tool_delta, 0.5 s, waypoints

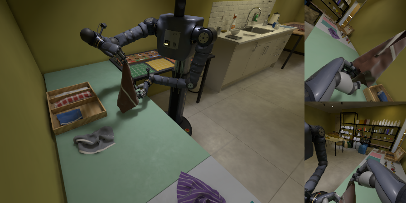R -154 335 827, 52 81 27, 72 -25 -65, 0, tips 10 53 122, 20 43 123, 3 56 129, -12 47 122, -28 49 109. L -121 600 880, -88 14 -45, -45 0 89, 20, tips 15 -29 124, 21 -64 125, 4 -65 126, -13 -65 122, -28 -67 109. Base. Camera 732, 1 61 79, 100 -2 0

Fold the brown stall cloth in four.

R500500500t508519490i499489495m502487493l500500500 L504500512500500500501t500500500i500500500m500500500r500500500l501500500 B500500500
